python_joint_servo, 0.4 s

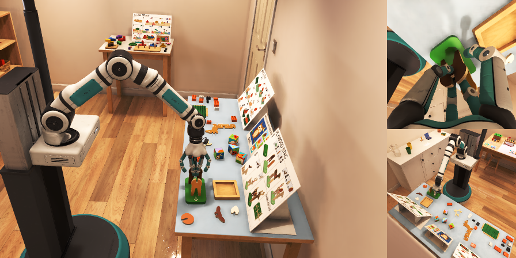R joints -8 44 91 -17 46 104, 653 27 87, 4 -21 -98, 8 -97 21, 6, tips 0 -6 146, 49 -16 147, 6 12 153, -7 12 153, -49 -16 147. Torso joints 644. Base. Camera 623 -1164 1048, 1 85 -52, 100 2 5
arm.servo_j([-0.132, 0.760, 1.590, -0.295, 0.798, 1.822])
arm.gripper.move(0.006)
arm.move_thumb(0.000, -0.006, 0.146)
arm.move_index(0.049, -0.016, 0.147)
arm.move_middle(0.006, 0.012, 0.153)
arm.move_ring(-0.007, 0.012, 0.153)
arm.move_little(-0.049, -0.016, 0.147)
torso.move(0.644)
base.move(0.000, 0.000, 0.000)

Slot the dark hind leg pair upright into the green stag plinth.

arm.servo_j([-0.132, 0.760, 1.590, -0.294, 0.798, 1.821])
arm.gripper.move(0.027)
arm.move_thumb(0.000, -0.020, 0.148)
arm.move_index(0.049, -0.016, 0.146)
arm.move_middle(0.015, 0.019, 0.156)
arm.move_ring(-0.014, 0.020, 0.156)
